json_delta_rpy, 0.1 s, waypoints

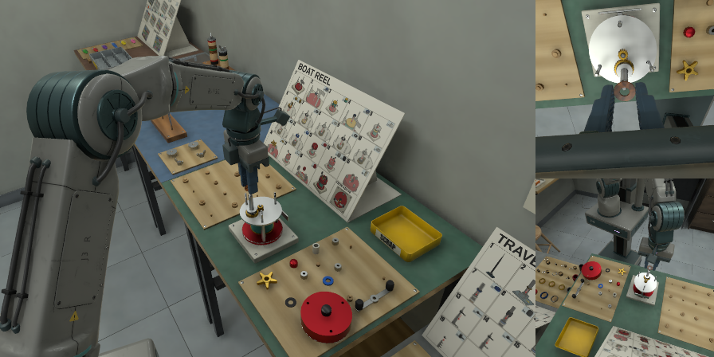R 432 442 170, -1 0 -100, 21 -98 0, 23. Camera 266 -257 731, 23 76 -61, 94 -33 -5

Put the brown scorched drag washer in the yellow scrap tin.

{"arm": {"position": {"x": 11.7, "y": -5.0, "z": 5.8}, "rotation": {"roll": 0.0, "pitch": 0.2, "yaw": 0.1}, "grip": 0.12}}
